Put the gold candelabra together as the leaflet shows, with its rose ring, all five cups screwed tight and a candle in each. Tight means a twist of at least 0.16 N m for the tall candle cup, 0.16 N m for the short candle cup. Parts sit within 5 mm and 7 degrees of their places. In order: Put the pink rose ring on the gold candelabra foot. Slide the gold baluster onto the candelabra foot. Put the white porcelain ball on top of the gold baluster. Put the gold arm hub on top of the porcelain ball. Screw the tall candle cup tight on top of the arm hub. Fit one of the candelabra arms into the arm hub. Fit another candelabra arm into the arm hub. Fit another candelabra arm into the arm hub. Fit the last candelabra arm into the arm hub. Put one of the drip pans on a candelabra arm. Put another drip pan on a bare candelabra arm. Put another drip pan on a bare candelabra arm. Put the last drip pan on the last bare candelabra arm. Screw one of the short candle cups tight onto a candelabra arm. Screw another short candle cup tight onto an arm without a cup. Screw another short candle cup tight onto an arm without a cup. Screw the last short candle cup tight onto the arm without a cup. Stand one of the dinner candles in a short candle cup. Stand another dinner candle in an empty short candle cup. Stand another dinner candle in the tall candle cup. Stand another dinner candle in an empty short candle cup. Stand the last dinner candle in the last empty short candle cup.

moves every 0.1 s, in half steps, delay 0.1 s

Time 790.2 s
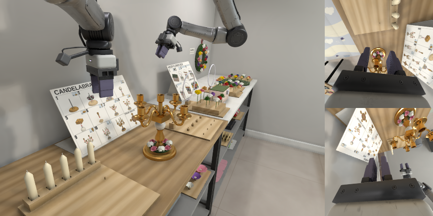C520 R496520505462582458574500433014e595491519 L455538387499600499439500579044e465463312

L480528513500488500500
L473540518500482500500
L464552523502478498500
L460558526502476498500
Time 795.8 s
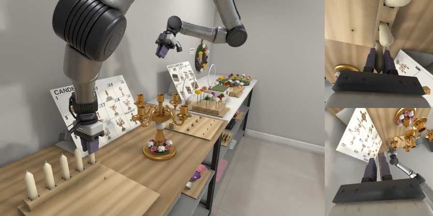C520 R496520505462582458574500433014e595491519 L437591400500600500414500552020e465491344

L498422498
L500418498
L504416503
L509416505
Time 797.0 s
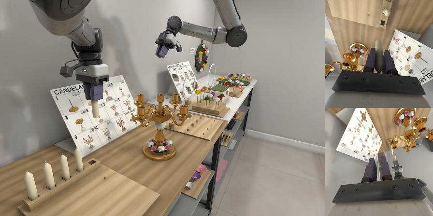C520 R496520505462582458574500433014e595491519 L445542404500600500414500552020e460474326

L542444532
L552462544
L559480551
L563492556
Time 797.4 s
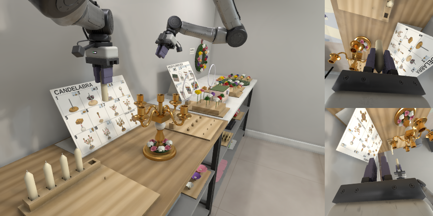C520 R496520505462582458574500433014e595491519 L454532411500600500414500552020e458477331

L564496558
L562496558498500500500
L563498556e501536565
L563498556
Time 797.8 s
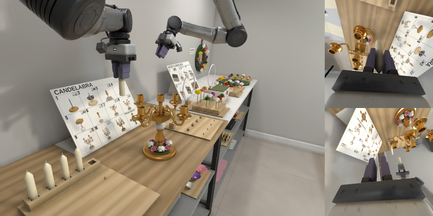C520 R496520505462582458574500433014e595491519 L467531422500600499414500552020e458485343

L560496557
L562498558
L563498556
L565498552500500502500
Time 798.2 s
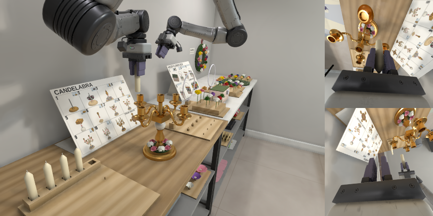C520 R496520505462582458574500433014e595491519 L480531434500600499414501552020e461493357

L565498550
L570500547
L571502543
L573502541
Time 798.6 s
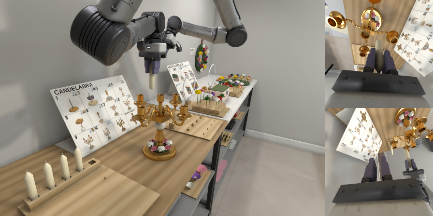C520 R496520505462582458574500433014e595491519 L493531444499600499414500551020e467499370

L573500539498502500500
L573500537
L572504535500500500500
L559520527
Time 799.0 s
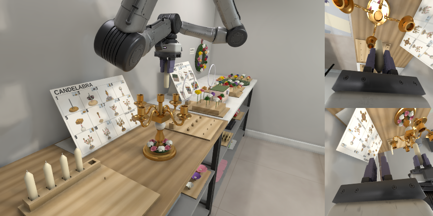C520 R496520505462582458574500433014e595491519 L508531452499600498415500552020e476504382

L540532520
L519534509
L508524503
L502514500
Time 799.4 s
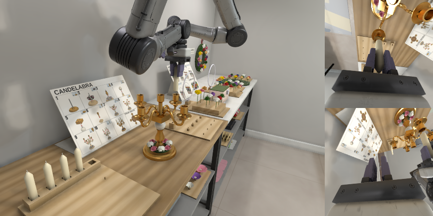C520 R496520505462582458574500433014e595491519 L515537455499600498414500552020e480506384

hold
hold
L500498500
hold
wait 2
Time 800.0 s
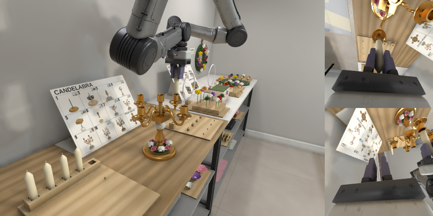C520 R496520505462582458574500433014e595491519 L515538455499600498414500552020e480506384

hold
L500502500
L502504500
L502506500
L502506502
L500508502
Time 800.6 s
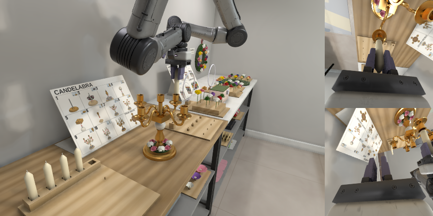C520 R496520505462582458574500433014e595491519 L516539456499600498414500552020e480506384

L500510500
L500510498
L500510500
L498510502
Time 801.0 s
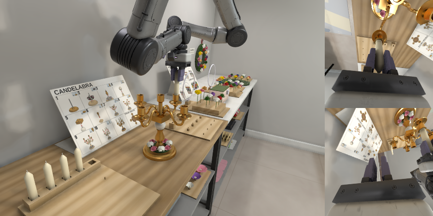C520 R496520505462582458574500433014e595491519 L516541456499600498414500552020e481506384

L498510500
L500508498
L500508498
L500508500
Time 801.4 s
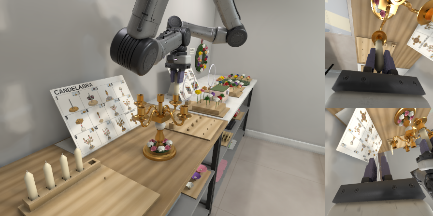C520 R496520505462582458574500433014e595491519 L516543456499600498414500552020e481506383

L500510500
L500510500
L500510500
L500510500
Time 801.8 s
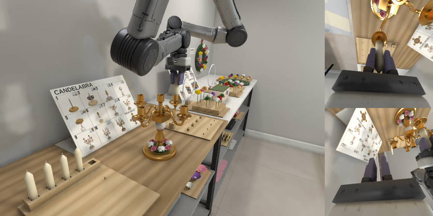C520 R496520505462582458574500433014e595491519 L516545456499600498414500552020e481506383

L500510500
L500508500
L500508500
L500498500
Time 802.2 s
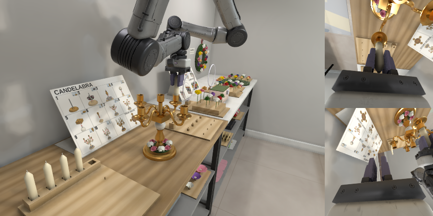C520 R496520505462582458574500433014e595491519 L516546456499600498414500552020e481506383

hold
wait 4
L500502498500500500514
hold
hold
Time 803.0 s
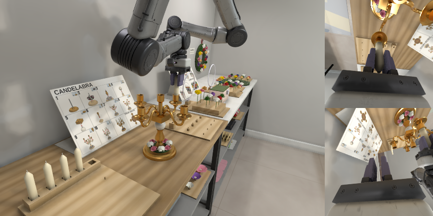C520 R496520505462582458574500433014e595491519 L516546456499600498414500552020e481506383

hold
hold
hold
hold
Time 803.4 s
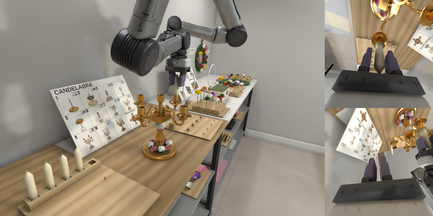C520 R496520505462582458574500433014e595491519 L516546455499600498414500552034e481506383

hold
hold
L500490502
L500478502
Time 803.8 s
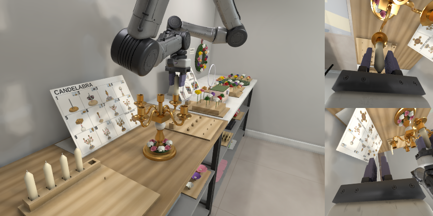C520 R496520505462582458574500433014e595491519 L516545456499600498414500552034e481506383

L500456502
L497440495
L480442473
L463456448
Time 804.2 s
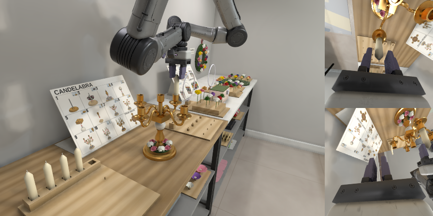C520 R496520505462582458574500433014e595491519 L514535454499600499415500552034e479506383

L449474432500500498500
L442486429502500498500
L433496432
L426504437
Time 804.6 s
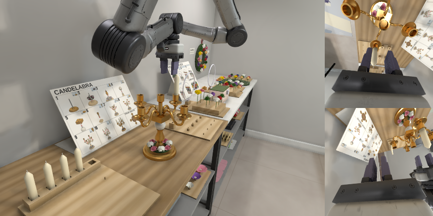C520 R496520505462582458574500433014e595491519 L503531440500600500414500552034e471501367

L421508444
L421508446
L421510446
L421510446
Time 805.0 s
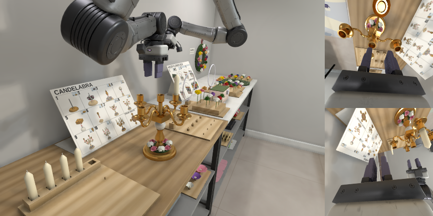C520 R496520505462582458574500433014e595491519 L487533429500600500415500552034e464493351

L421510446
L419510446
L421512446
L423510446
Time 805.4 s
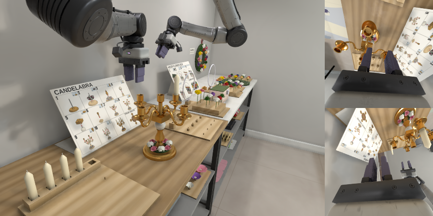C520 R496520505462582458574500433014e595491519 L471535418500600500415500552034e460483337

L423510446
L421510446
L423514446
L425520449
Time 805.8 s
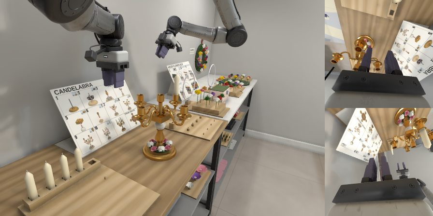C520 R496520505462582458574500433014e595491519 L455537407500600500414500552034e459474327

L432538452
L437554458
L445566464
L448572466
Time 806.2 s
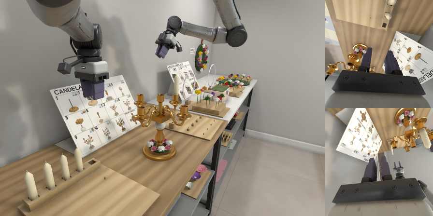C520 R496520505462582458574500433014e595491519 L442547398500600499414500552034e460472323

L452576467
L456578467
L462580472
L469582479
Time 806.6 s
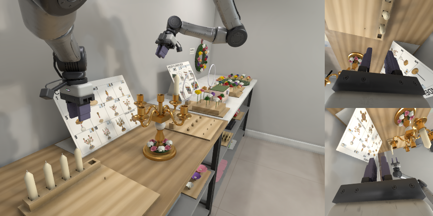C520 R496520505462582458574500433014e595491519 L432563391500600500414500552034e460475327

L480580487
L489574494e499526534
L494554497
L494532497
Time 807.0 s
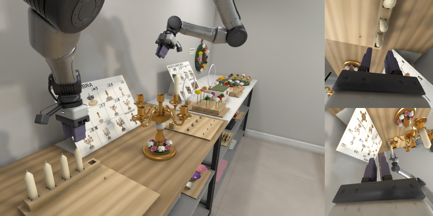C520 R496520505462582458574500433014e595491519 L429578389500600500415500552034e460481333

L498514498
hold
hold
hold
hold
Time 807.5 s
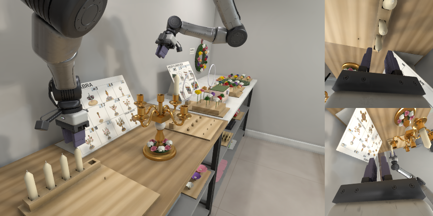C520 R496520505462582458574500433014e595491519 L429580389500600500414500552034e461482334

L500504500
L502508500
L502518502
L502526502
L502534502
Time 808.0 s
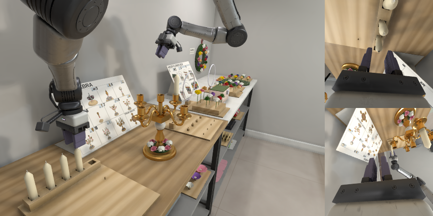C520 R496520505462582458574500433014e595491519 L429582389500600500415500552034e461483336

L502540500
L500542502
L500540502
L500536500
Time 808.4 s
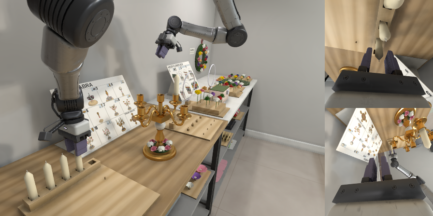C520 R496520505462582458574500433014e595491519 L429590390500600500414500552034e462487342

L500532498
L500522500
L500514502
hold
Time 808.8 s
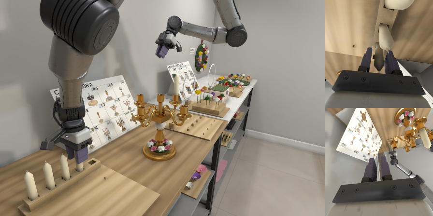C520 R496520505462582458574500433014e595491519 L430596390500600500415500552034e463490345

hold
hold
L500500498500500500496
hold
hold
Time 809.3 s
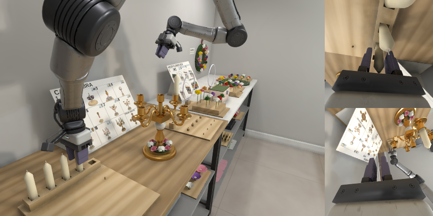C520 R496520505462582458574500433014e595491519 L430597390500600500414500552034e463490345

L500500500500500500496
hold
L500500500500500500496
hold
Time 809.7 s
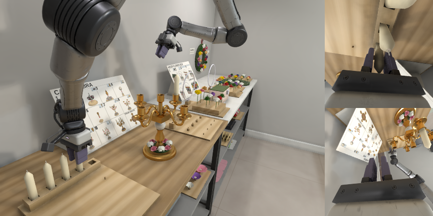C520 R496520505462582458574500433014e595491519 L430597389500600500414500552023e463490345

L500500500500500500496
hold
L500500500500500500496
hold
L500500500500500500496
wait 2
L500492500
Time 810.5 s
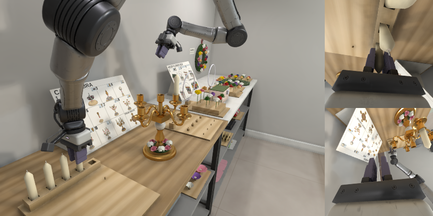C520 R496520505462582458574500433014e595491519 L430597390500600500414500552021e463490345

L500480500
L498460500
L500444500
L500428498
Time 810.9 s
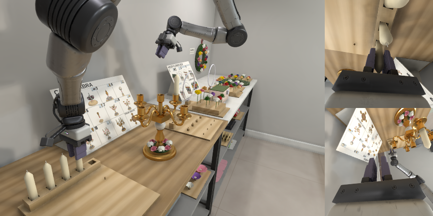C520 R496520505462582458574500433014e595491519 L430589390500600500414500552021e462487340

L502420498
L502416502
L505418505
L515420510
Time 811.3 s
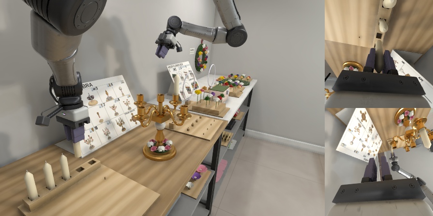C520 R496520505462582458574500433014e595491519 L430573390499600500414500552021e461479330

L522422515
L529424520e491470476
L533428523
L535428523
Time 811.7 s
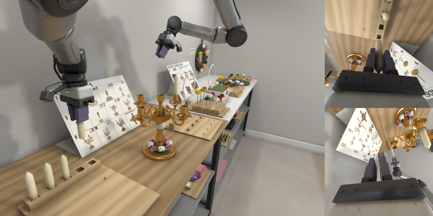C520 R496520505462582458574500433014e595491519 L436557393499600500414500552021e460473325

L537430526
L537428526
L537430524
L543436526
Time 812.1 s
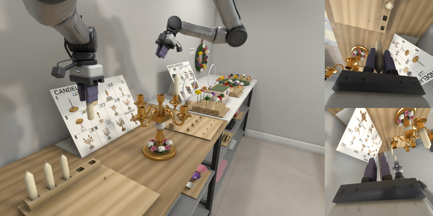C520 R496520505462582458574500433014e595491519 L443542398499600500414500552021e459470322

L553446528
L562460531
L570474533
L576488533
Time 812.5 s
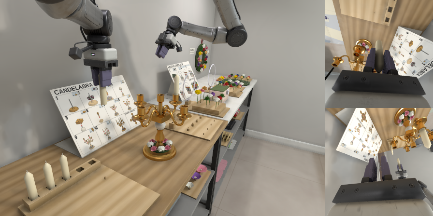C520 R496520505462582458574500433014e595491519 L455533404500600500414500552021e459472324

L578496534502500500500
L578498532
L578496532
L580496532
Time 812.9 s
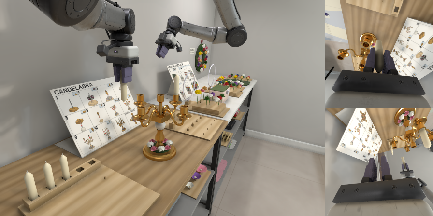C520 R496520505462582458574500433014e595491519 L471532411499600501414499552021e462479330

L580498532500500500505
L581500528
L580498522
L581498514
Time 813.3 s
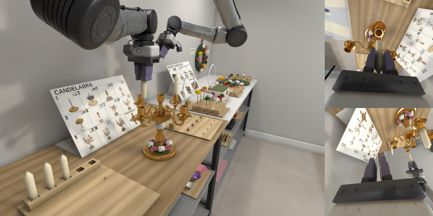C520 R496520505462582458574500433014e595491519 L487532417499600501414499552020e466489338

L584498506500500502500
L585500500
L585500496502500500500e540530518
L586500494
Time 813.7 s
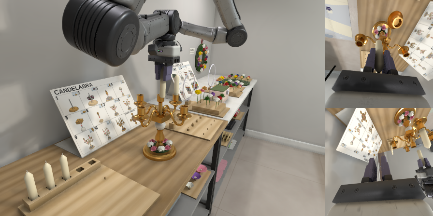C520 R496520505462582458574500433014e595491519 L505532417498600501414498552020e474496342

L584502494
L570516494500500500500
L549530495
L529532496
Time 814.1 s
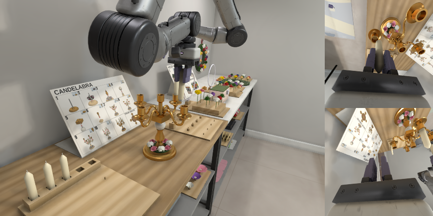C520 R496520505462582458574500433014e595491519 L519535416498600501414497551020e483500343

L517522496
L506512499
hold
hold
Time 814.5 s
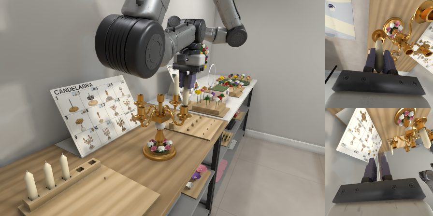C520 R496520505462582458574500433014e595491519 L521538416498600501414498552020e485501343

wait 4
L498502502
L498504502
L498506502
L500508500
L500510500
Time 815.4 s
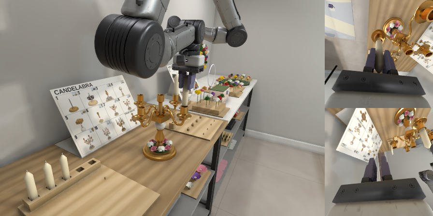C520 R496520505462582458574500433014e595491519 L521539416498600501414498552020e484501343

L500512500
L500510500
L500510500
L500508500
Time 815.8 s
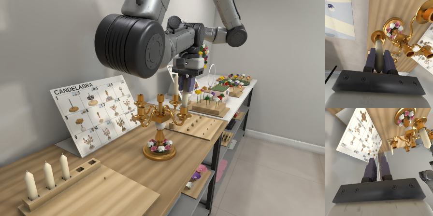C520 R496520505462582458574500433014e595491519 L521541416498600501414498552020e485501343

L500510500
L500508500
L500510500
L500508500
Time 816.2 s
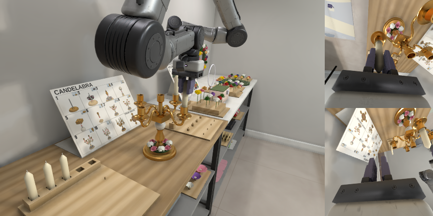C520 R496520505462582458574500433014e595491519 L521543416498600501414498552020e485501343

L500510500
L500510500
L500510500
L500508500
